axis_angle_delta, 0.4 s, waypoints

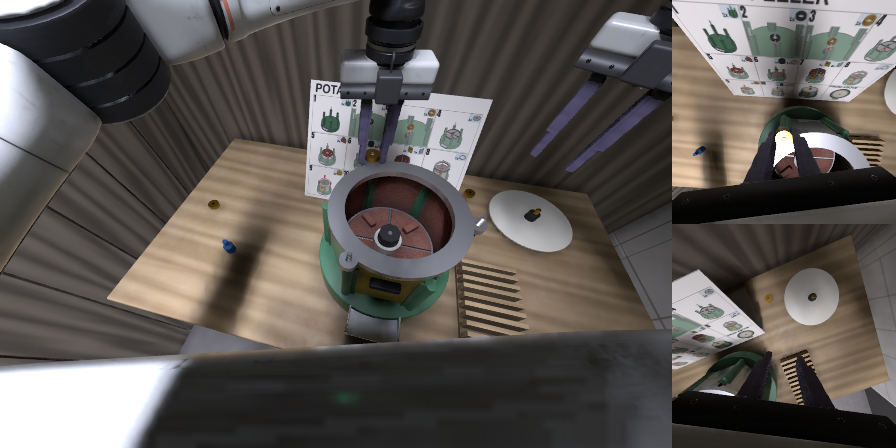R 427 -389 277, 0 0 -100, -73 -68 0, 44. L 493 -93 235, 0 0 -100, -8 -100 0, 28. Base. Head -3 56. Camera 141 -4 523, 56 -3 -83, -5 -100 0

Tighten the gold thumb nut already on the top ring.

right position: 0.0 0.0 0.0; rotation: -0.60 -0.52 0.61 0.3
left position: 0.0 0.0 0.1; rotation: 0.00 0.00 -1.00 49.6; gripper: 0.0
head: 0.1 0.0
